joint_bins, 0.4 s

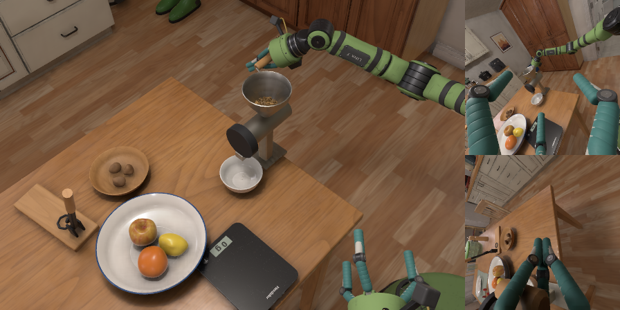R joints 49 56 -14 60 -125 56 15, 645 -604 185, 79 -17 -59, -41 -87 -29, 2. L joints 59 26 -9 91 -62 88 -36, 473 86 416, -10 -99 -7, -99 10 -3, 102. Torso joints 629. Camera 663 406 1100, 3 -60 -80, -100 0 -5

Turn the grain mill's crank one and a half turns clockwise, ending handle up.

106 115 128 105 139 99 113 0 127 129 129 130 129 128 129 255 128
